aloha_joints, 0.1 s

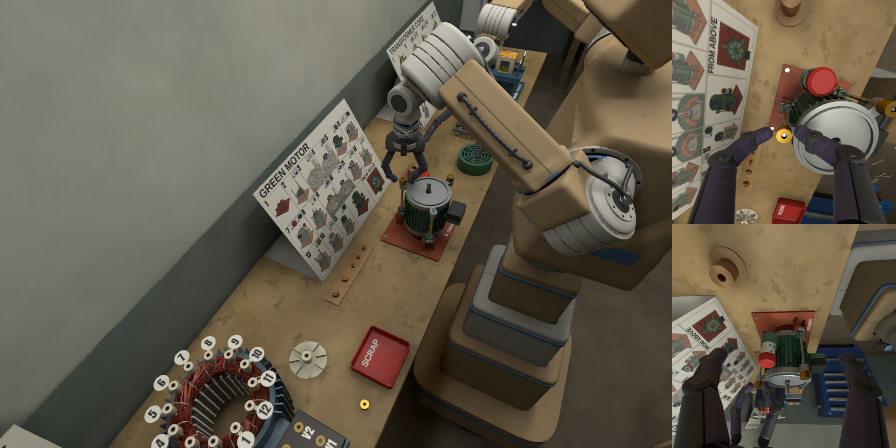R joints 109 45 -112 132 -42 3 2, 312 -117 181, 5 54 -84, -100 9 0, 126, tips 0 -75 146, 0 74 147. L joints 125 -9 -129 90 -44 33 -152, 384 46 172, 0 -1 -100, -96 -29 0, 24, tips 0 20 146, 0 -21 147. Torso joints 535. Base. Camera 124 745 862, 38 -54 -76, -87 -48 -9
[2.175, -0.156, -2.258, 1.579, -0.768, 0.568, -2.648, 0.19, 0.000, 0.020, 0.146, 0.000, -0.021, 0.147, 1.899, 0.789, -1.948, 2.296, -0.738, 0.058, 0.032, 1.00, 0.000, -0.075, 0.146, 0.000, 0.074, 0.147, 0.535, 0.000, 0.000, 0.000]

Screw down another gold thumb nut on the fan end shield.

[2.161, -0.148, -2.236, 1.575, -0.802, 0.560, -2.532, 0.22, 0.000, 0.025, 0.147, 0.000, -0.022, 0.147, 1.899, 0.789, -1.948, 2.296, -0.738, 0.058, 0.032, 1.00, 0.000, -0.075, 0.146, 0.000, 0.074, 0.147, 0.535, 0.000, 0.000, 0.000]
